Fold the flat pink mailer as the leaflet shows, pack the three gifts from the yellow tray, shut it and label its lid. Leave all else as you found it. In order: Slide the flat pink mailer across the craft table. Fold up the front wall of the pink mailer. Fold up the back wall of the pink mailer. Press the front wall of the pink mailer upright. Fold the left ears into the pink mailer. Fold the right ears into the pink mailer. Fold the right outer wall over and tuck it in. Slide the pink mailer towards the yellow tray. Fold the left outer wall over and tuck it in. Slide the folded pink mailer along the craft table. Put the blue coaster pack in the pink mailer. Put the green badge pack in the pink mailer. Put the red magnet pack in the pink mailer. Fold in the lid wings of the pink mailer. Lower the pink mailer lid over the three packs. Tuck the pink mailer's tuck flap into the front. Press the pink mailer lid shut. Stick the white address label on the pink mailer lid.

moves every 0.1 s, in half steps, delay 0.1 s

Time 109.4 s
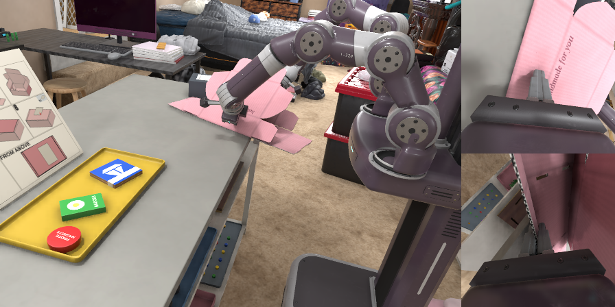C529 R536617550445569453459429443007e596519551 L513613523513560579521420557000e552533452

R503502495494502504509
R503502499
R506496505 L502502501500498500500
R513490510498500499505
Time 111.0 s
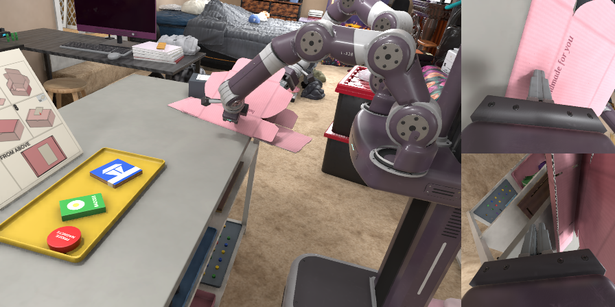C529 R552610569449576460454436438006e605513556 L513614525511562578521422559000e552533454

R531494550514500489500 L506516505493498501500
R527492546514500489500 L508518506491498500500
R517494530
R504498511504500497500
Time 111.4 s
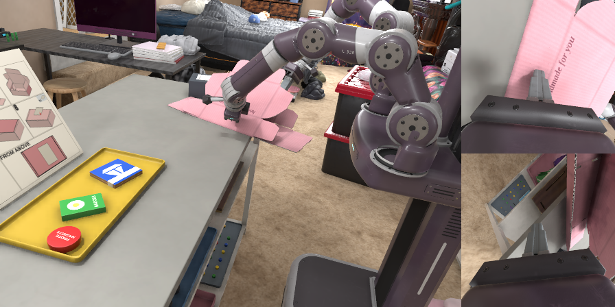C529 R558609580455583468450446432000e608511557 L514614526510566575520425563000e553532455

R500500500
hold
hold
hold
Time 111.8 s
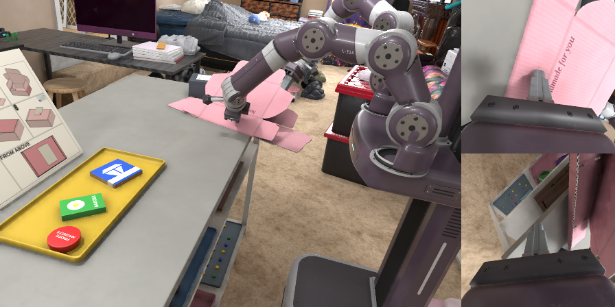C529 R558609580455584469449447432000e609511557 L514614526510565575520425563000e553532455

hold
hold
hold
hold
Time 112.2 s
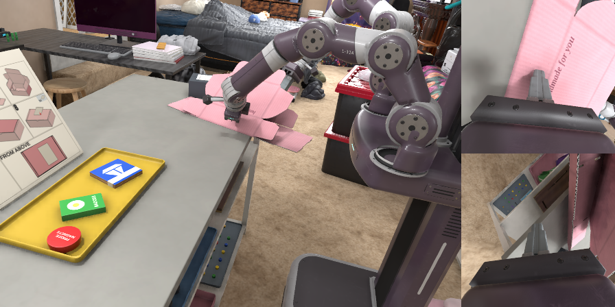C529 R558609580455584469449447432000e609511557 L514614526510566575520425563000e553532455

hold
hold
hold
hold
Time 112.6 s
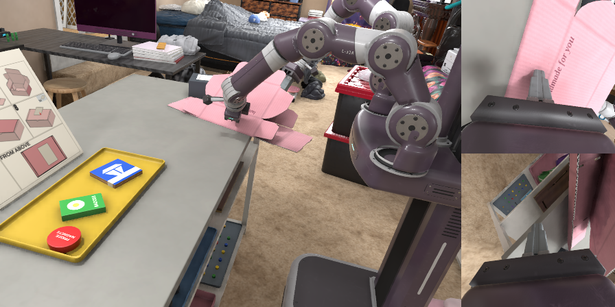C529 R558609580455584469449447432000e609511557 L514614526510566575520425563000e553532455

hold
hold
hold
hold
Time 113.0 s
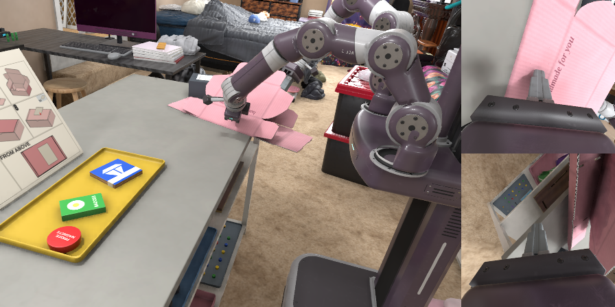C529 R558609580455584469449447432000e609511557 L514614526510566575520425563000e553532455

hold
R470498493497498501514 L502508501503498499500
R442496486495496502510 L501502503509496500500
R434496484495496502500 L498496504512496499500
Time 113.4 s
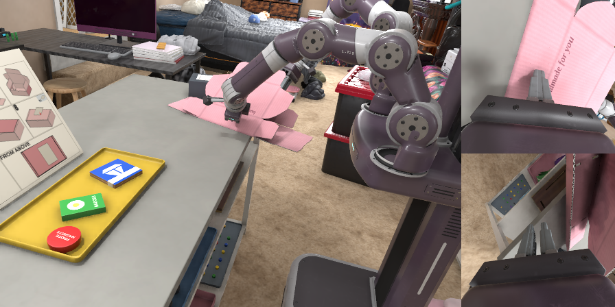C529 R554609579455583467450446432014e607511557 L514614526509564576519423561000e553532455

R437496483496496503500 L497492501512496499500
R438496482496496503504 L498492499509498500500
R437496483495496502509 L498494495506500501500
R436496485494496504500 L499496493
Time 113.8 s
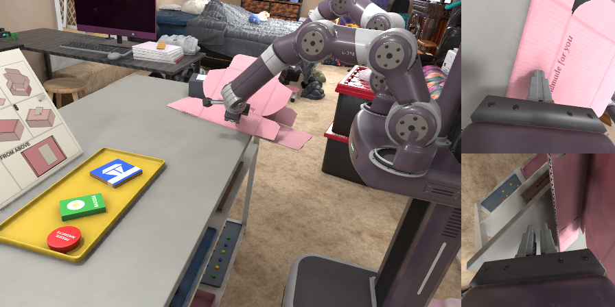C529 R540608576456581462453443433019e599515558 L513613527508558581517419556000e553533454

R436498485494496504505 L499496493504500500500
R446496488496498503500
R457494488498498504500
R465496490498498504500
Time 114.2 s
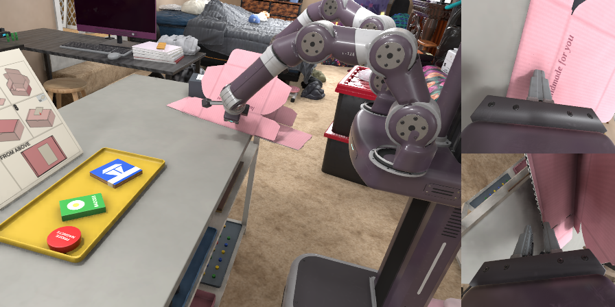C529 R527608573456579458455440433024e592520558 L513612526508556583517417554000e553533453

R481500493
R495500496
L501500498
hold
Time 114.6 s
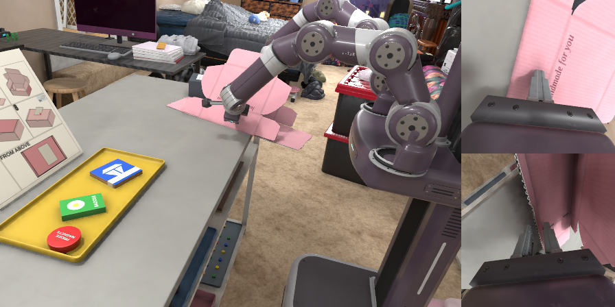C529 R523608572456579457457439434024e588521559 L513612526508556583517417554000e553533453

hold
R496506494
R488516488502498501500
R481522484504498500500
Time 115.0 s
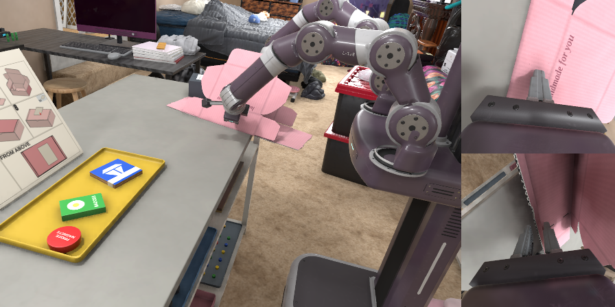C529 R522610571456579457457439433024e588521559 L513612526508556583517417554000e553533453

R479522483504498500500
R482522482
R484522483502498501500
R488516488
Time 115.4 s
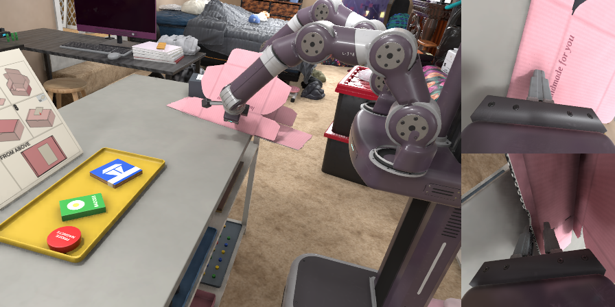C529 R518615568456580458458441432024e584524558 L513612526508556583517417554000e553533453

R496506494502498501500
hold
R501496498500500500476
hold
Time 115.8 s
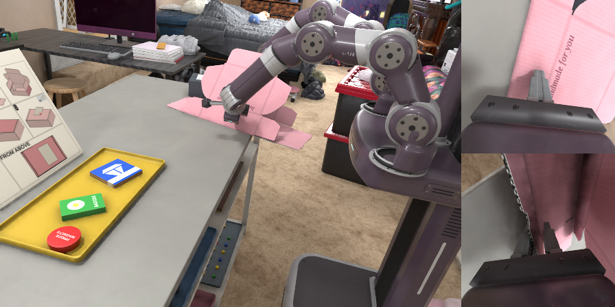C529 R517617567457580458459441430024e582526557 L513612526508556583517418554000e553533453

hold
hold
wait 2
L499496497504496500500
L496492494509494500500
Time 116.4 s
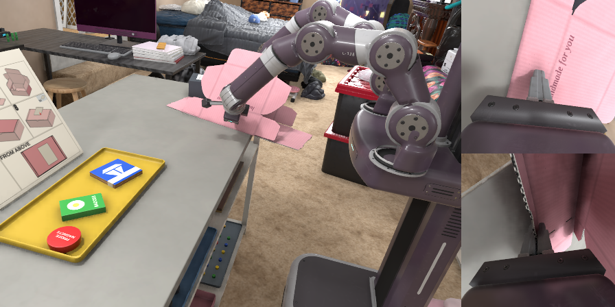C529 R516617567457580458459441430007e582526557 L513612526508555583517417554000e553533453

R502498496503500499500 L494490488511496501500
R502496496505500498500 L493492486509498500500
R500496496508500497500 L493496483509500500500
R498494495509500495500 L492498480510500498500
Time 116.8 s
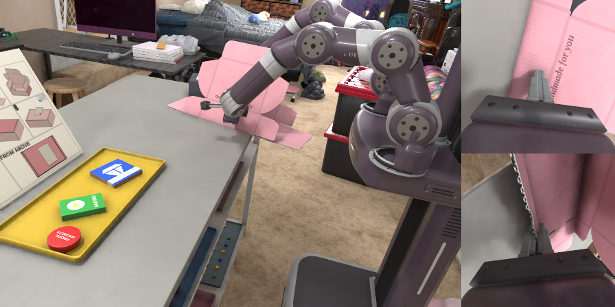C529 R517616567458582460458444429007e582525557 L511611524506549587516414548000e553534451

R499496497511502492500 L490500480509500500500
R499496497512502493500 L490500480511500501500
R498496495512500493500 L490498480511500501500
R498496495512500493500 L490500480509500500500
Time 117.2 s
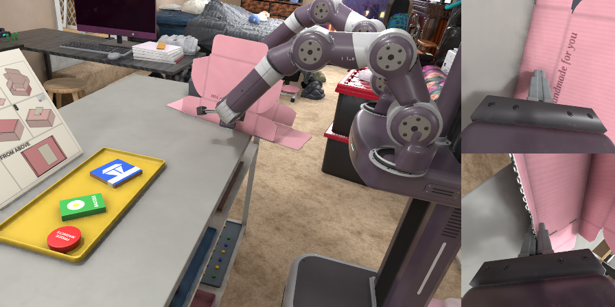C529 R516616566462587468455452425007e582523554 L509611519506542590515410541000e550537448

R498498495512500493500 L491502482507500499500
R500498496512500493500 L491502482507500499500
R500496496510500494500 L493502483507500499500
R500496496510500494500 L494504484507500499500
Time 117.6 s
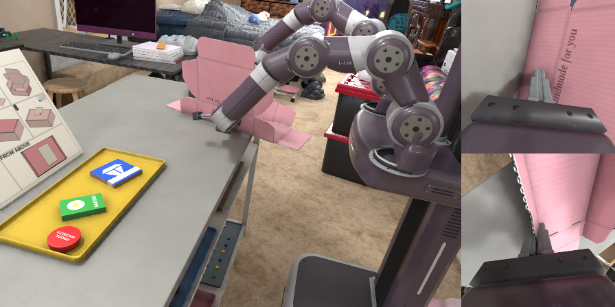C529 R515616566467591476452462421007e580521550 L506612516506537593515408536000e548540445

R499496497510500494500 L495504487506500501500
R499496497509500495500 L497506488504500500500
L496506489
L497506492502500501500
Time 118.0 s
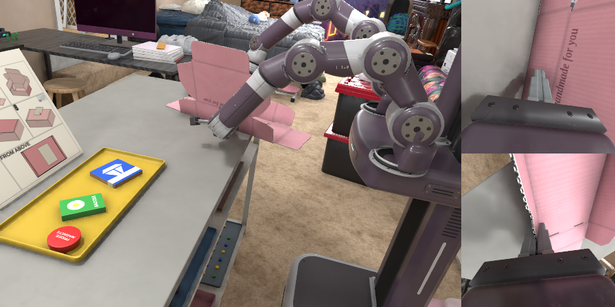C529 R515615565471594482451469418007e580520547 L505613513507533594514406532000e546543443

hold
L502500496
hold
hold
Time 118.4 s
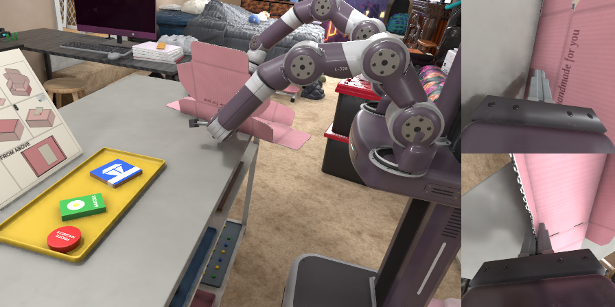C529 R515616565471594482451469418007e579520547 L505614512507533594515406532000e545544443

R506498487504508497500 L487482472
R510498474506516496500 L474468443
R513498464509522495500 L466464431
R512498461508524493500 L464464432
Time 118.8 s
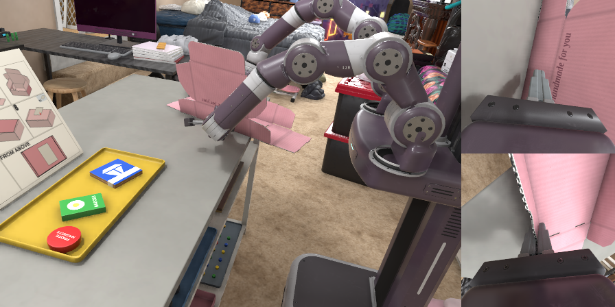C529 R516616562471595487444472422007e580517544 L501610504506533594515406532000e545542439

R511500459509526491500 L464464432
R513500455509526491500 L464462432
R512500451507526490500 L465462430
R511500448508528488500 L466466431
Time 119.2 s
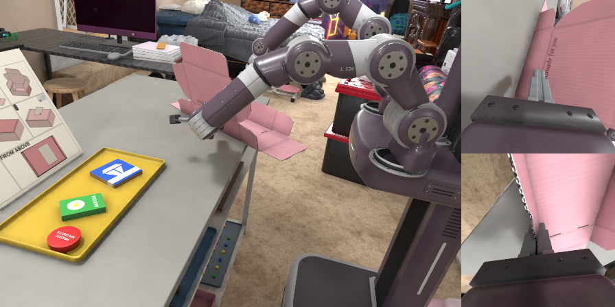C529 R518615552475597499429481432007e580513536 L492602489506533594515406532000e542539430

R510500447506528487500 L466476435493498501500
R510500447506526487500 L467484440486494502500
R511500448505526489500 L471482440482494505500
R512498446502528492500 L476478440480496504500
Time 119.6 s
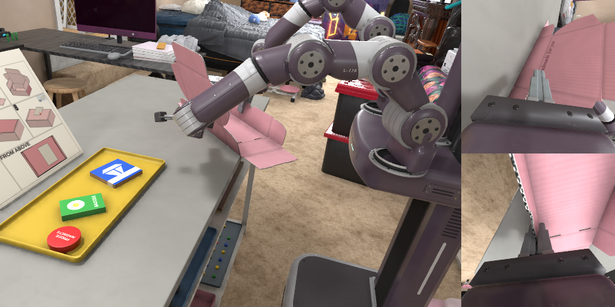C529 R520615541484598510415491449007e579511526 L485597475504539592515409538000e541538423

R512498446500526496500 L476480438480494504500
R512498446499524497500 L474482439480494504500
R511498450498524499500 L470484437480496504500
R508500455497522501500 L468484436482496505500
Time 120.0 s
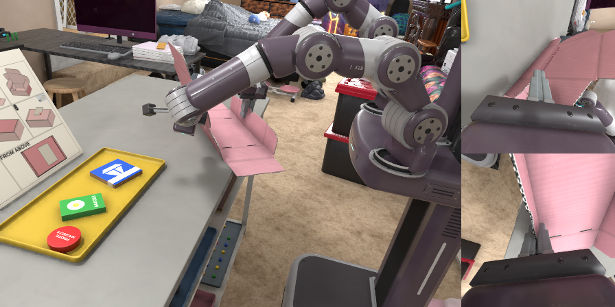C529 R522615529489598514406494467007e579510519 L479593461499552585515416552000e542533417

R507500457497520501500 L469482439482494505500
R507498461498518499500 L475482446483494503500
R506498478 L486488469488496501500
R503500495498502499500
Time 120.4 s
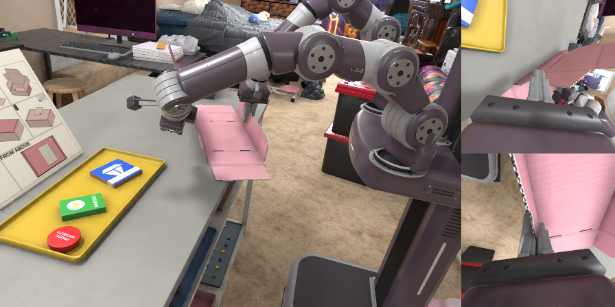C529 R523615520490598515402493482007e579510513 L472590448494562578515423562000e541532413

R502500501 L501496503499500502500
hold
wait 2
L503498504
R503500504 L505498504
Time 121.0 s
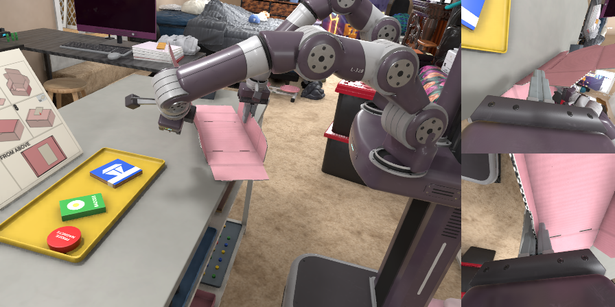C529 R523615520491598515402493482007e579510513 L472590447494563577515424563000e540532412

hold
hold
hold
hold
L502496501503496499500
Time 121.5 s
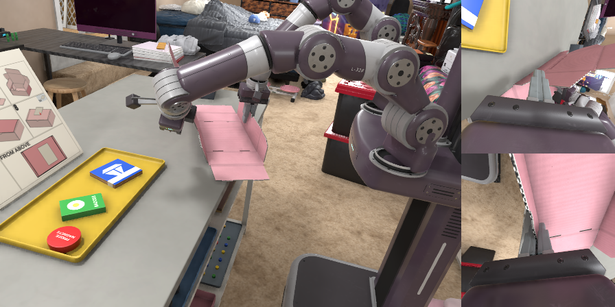C529 R523615520490598515402493482007e579510513 L472590448494563577515424563000e541532413

L501494498510490498500
L499492493517484497500
L495490487522476495500
L492490479528466493500
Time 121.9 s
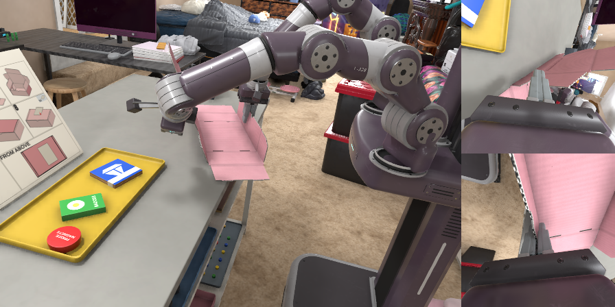C529 R523615520490598515402493482007e579510513 L472589447489557581510419558000e542532411

L489490466533456491500
Re497504501 L486490449536448489500e521486470
L484496431537438487500e523484466
Re497502501 L484504408538428485500e529484467
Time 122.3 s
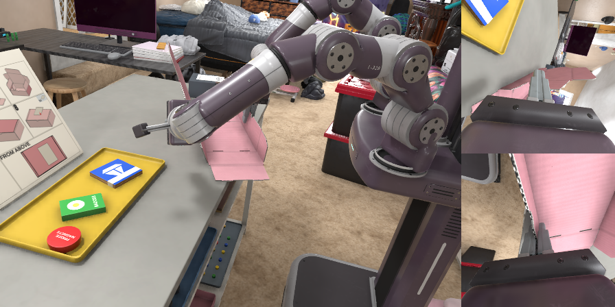C529 R523615520490598515402493482007e579510513 L469588439465538586488408536000e546529405

Re497504501 L487516396538420480500e529486472
Re499506502 L481526405537418473500e522486491
L459528443533420467500e507488519
Re497504501 L433524501537426460500e485486555
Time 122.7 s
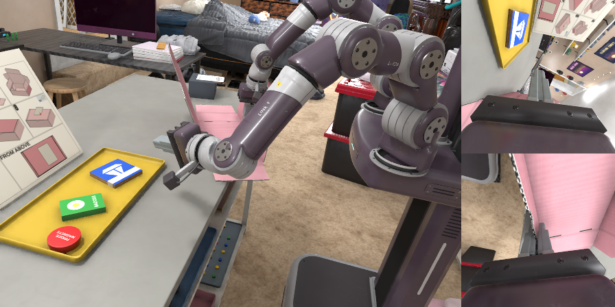C529 R523615520490598515402493482007e579511513 L465591418425525562464407494000e552526400

Re499504502 L426518562544432454500e475484585
Re500506500 L442522594548436450500e478482598
Re500506500 L472526595549436448500e488480594
Re499506502 L506530576546434444500e499478581
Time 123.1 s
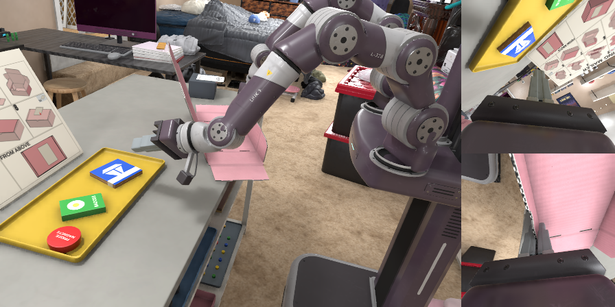C529 R523615520491598515402493482007e579511513 L450597426413539528452433444000e548523416

Re499506502 L535534552541438442500e505476560
Re499506502 L558540527534446438500e505478536
L574542507527460438500
L584536496525476439500
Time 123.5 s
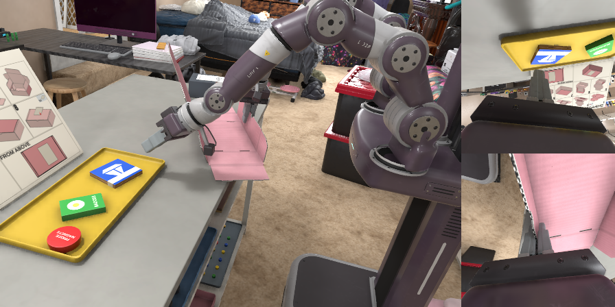C529 R523615520490598515402493482007e580512513 L456606437429570507467476409000e548518428

L584524496527492444500
L574506511533504454500
L563488526538510463500
L547470536541512475500
